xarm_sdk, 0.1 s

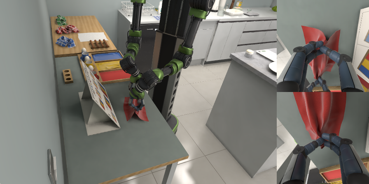R 406 16 874, 1 -3 -100, 63 -78 3, 0, tips 0 -5 141, 12 6 144, -12 7 144. L 540 117 875, -3 3 -100, 62 -78 -4, 0, tips 0 1 140, 12 -7 145, -12 -3 143. Base. Camera 1334 584 1685, -69 -40 -60, -55 83 8
right.set_servo_cartesian([406.4, 16.2, 874.2, 178.2, 0.4, 39.1])
right.set_gripper_position(0)
right.move_thumb(0.0, -4.9, 141.3)
right.move_index(11.5, 5.8, 144.1)
right.move_middle(-11.5, 6.7, 144.4)
left.set_servo_cartesian([540.4, 117.4, 874.7, -177.9, 0.2, 38.4])
left.set_gripper_position(0)
left.move_thumb(0.0, 1.1, 140.3)
left.move_index(11.5, -6.7, 144.6)
left.move_middle(-11.5, -3.2, 143.5)
base.move(0.0, 0.0, 0.0)

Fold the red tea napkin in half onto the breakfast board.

right.set_servo_cartesian([406.3, 16.0, 875.8, 178.2, 0.4, 38.9])
right.move_thumb(0.0, 10.2, 133.0)
right.move_index(11.5, -6.9, 137.8)
right.move_middle(-11.5, -7.0, 138.0)
left.set_servo_cartesian([540.3, 117.4, 875.2, -177.9, 0.2, 38.4])
left.move_thumb(0.0, -11.2, 133.2)
left.move_index(11.5, 8.1, 137.4)
left.move_middle(-11.5, 6.9, 138.2)
base.move(0.1, 0.0, 0.0)
